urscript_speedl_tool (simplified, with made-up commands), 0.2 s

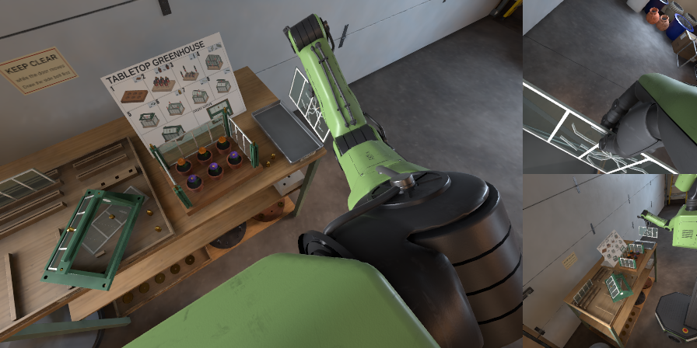R 165 524 584, -13 99 -4, 91 14 40, 0, tips 15 41 125, 24 54 126, 6 54 125, -10 38 59. Base. Camera 755, 0 87 49, 100 0 0

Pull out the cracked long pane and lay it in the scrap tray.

speedl(in_tool([0.005, -0.002, 0.009, -0.01, -0.02, 0.01]), a=5)
rq_move(255)
set_thumb([0.000, 0.000, 0.000])
set_index([0.000, 0.000, 0.000])
set_middle([0.000, 0.000, 0.000])
set_ring([0.000, 0.000, 0.000])
set_base([0.001, 0.000, 0.42])
